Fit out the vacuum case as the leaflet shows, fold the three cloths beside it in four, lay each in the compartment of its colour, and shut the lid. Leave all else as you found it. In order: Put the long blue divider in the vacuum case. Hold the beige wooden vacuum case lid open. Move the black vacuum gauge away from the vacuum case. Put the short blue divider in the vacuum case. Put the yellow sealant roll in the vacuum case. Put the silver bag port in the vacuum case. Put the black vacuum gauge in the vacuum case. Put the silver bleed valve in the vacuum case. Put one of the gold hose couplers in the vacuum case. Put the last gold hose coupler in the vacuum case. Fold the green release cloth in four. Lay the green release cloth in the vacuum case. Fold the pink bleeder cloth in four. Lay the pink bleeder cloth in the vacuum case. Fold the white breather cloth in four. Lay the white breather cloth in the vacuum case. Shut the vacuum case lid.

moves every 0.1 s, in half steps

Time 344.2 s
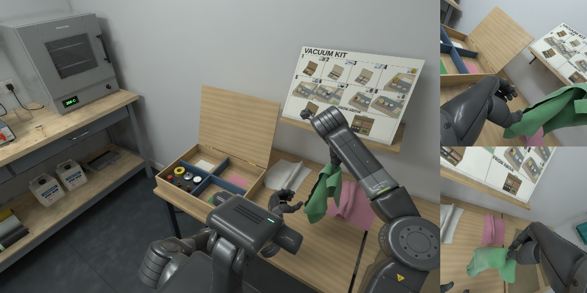C537 R586634399501600500591500541000t514539626i516552626m507545563r490543556l478542551e585615318 L557671396589520540541501409032t515476624i521430625m504430625r488429622l472427609e480716386

R498498498500522500500 L518448506504494490500t500500501i500500501m500501500e536470508
Re482486504 L510466504502496494500t500503500i500499500
R500498498500504500500 Lt499506501m500499500
R498496498 Li500499500
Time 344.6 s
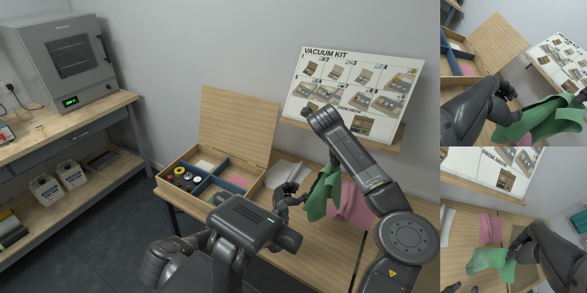C537 R586634399500600499595500532000t514539626i516552626m507545563r490543556l478542551e582612318 L560663397589515543544500410030t515476624i521431625m504431625r488429622l472427609e485712387

hold
hold
L498498498
hold
